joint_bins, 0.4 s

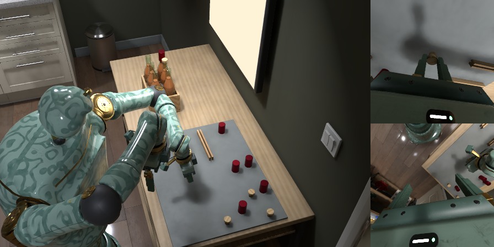R joints 135 5 -96 98 158 -101 119, 347 44 1180, 0 0 -100, 0 100 0, 110. L joints 53 60 -63 127 93 -113 128, 396 277 893, 15 9 -98, -50 86 0, 26. Torso joints 334. Base. Camera 632 -703 2161, -18 70 -69, 97 23 -1

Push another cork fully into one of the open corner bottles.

128 128 128 128 128 128 128 255 132 184 150 142 157 148 87 0 128 128 128 128
